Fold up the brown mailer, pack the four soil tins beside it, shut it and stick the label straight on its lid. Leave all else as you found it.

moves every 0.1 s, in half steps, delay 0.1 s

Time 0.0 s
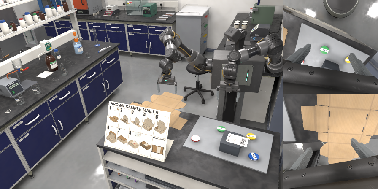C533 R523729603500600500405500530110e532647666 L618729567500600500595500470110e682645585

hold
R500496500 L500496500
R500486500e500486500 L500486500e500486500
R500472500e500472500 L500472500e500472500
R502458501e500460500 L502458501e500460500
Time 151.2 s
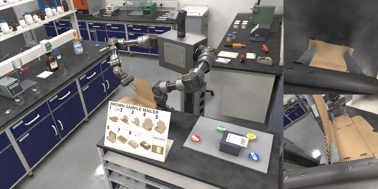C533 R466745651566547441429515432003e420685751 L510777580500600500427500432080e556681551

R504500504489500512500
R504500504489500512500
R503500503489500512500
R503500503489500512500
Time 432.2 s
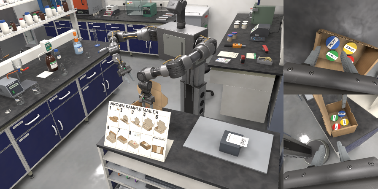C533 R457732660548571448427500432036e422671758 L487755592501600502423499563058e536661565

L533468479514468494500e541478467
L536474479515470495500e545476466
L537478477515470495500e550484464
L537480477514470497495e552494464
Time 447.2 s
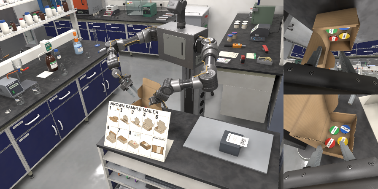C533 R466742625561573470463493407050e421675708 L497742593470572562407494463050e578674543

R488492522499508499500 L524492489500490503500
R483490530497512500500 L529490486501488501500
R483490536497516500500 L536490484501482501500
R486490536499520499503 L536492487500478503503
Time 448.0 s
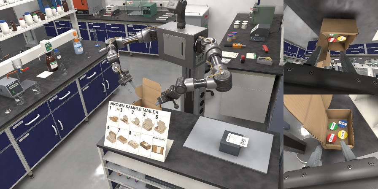C533 R462738636554572456444491417053e419677728 L508739589455571554418492443053e600676541

R501498523497522497500 L520496502501476501500
R504498520497522497500 L520498505501476501497
R508498518499524499500 L517498508501476501500
R510500515499524499500 L516498512501476501500
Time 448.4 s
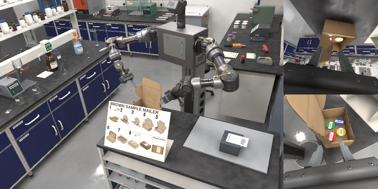C533 R462738641547571447431491428047e420679738 L513739589446571546429492430046e609677542

R512500514499524499500 L515498514501476501500
R515500514499524499503 L513500515501476501500
R520498511499524499500 L512500519501476501500
R524500509499522499500 L508498524501478501503
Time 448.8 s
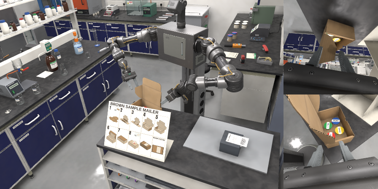C533 R464738644537570439420491441047e421681745 L516739592438570537442492419046e615679543

R526500508499520499496 L505500527501480501500
R526500505499516499500 L502500527501484501500
R521500503499512499500 L501500523501488501496
R516500501499508499500 L498498514501492501500
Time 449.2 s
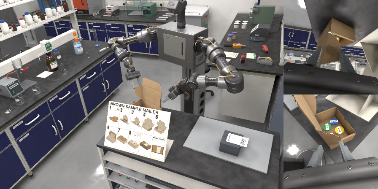C533 R469738645528569433412491454046e422684747 L517738597433569528455492411049e616682543

R510500493 L492500509500496500500
R506500484 L485500505
R503498479e495496473 L480500504
R503498479 L479500502
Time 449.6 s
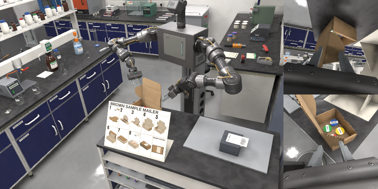C533 R472738644526568432410491457046e422685745 L516738600432569526458492409045e613683543

R505498480 L480498504
R506498484 L483498506e477496498
R508498486 L485498508e477498498
R508500486 L486500509e480500498
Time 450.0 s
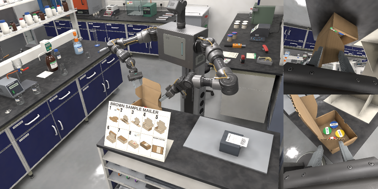C533 R473738640526569432410491457046e421685740 L512738600432569526458492409045e608683543

R511502485 L486500509
R511500485 L486498509
R511500488 L489500509
R510500493 L492500509
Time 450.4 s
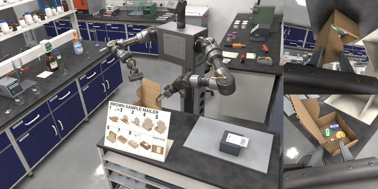C533 R474738637526569432410491457046e421686736 L509738602432569526458492409045e604683543

R506500497 L496500507
R504500498
R501500499500500500500
hold
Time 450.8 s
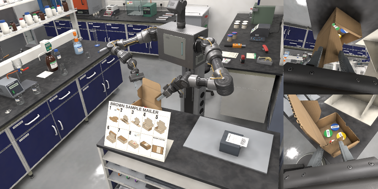C533 R476738636526568432410491457046e421686734 L508738603432569525458492409046e602684543

hold
R500500497503500497500 L497500500501500499500
R498500496504500496500 L494500497504500496500
R495500493507500493500 L493500493510500493500
R493502490511500491500 L491502492511500491500
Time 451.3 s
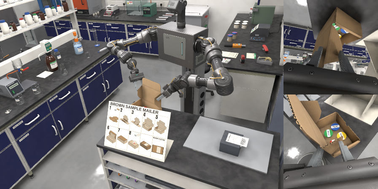C533 R476738635527569433410494457046e421685733 L507738603433569526458494409045e601683543

R491504489514500488500 L491504492514500488500
R490504488514500485500 L490504490512500487500
R490504488514500485500 L490504490514500485500
R491504489515500487500 L490504490514500485500
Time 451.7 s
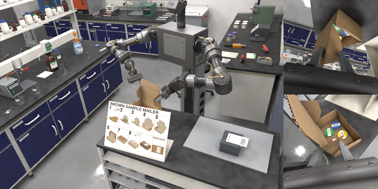C533 R474738633533572439410505457046e420683730 L506739601438572532459505409046e598681542

R490506490514500488500 L491504489515500487500
R490506490514500488500 L491504489514500488500
R491506489514500485500 L490506490512500487500
R491506489514500485500 L490506490514500485500
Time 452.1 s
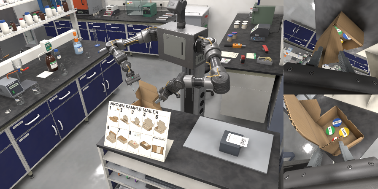C533 R472739631540574446411517458046e420681725 L504740599445574540460519410046e595679542

R490506490512500487500 L488508489514500485500
R490506490514500488500 L490508490514500488500
R493508490515500487500 L490510490514500488500
R493508490514500488500 L491510492512500487500
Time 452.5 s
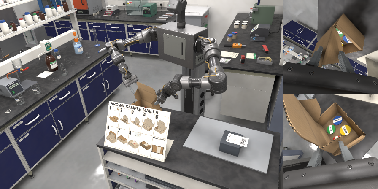C533 R470741630547575454413530460046e420681721 L502741597453575547462531413046e591679542

R495506493508500491500 L494506495508500491500
hold
hold
L500500503
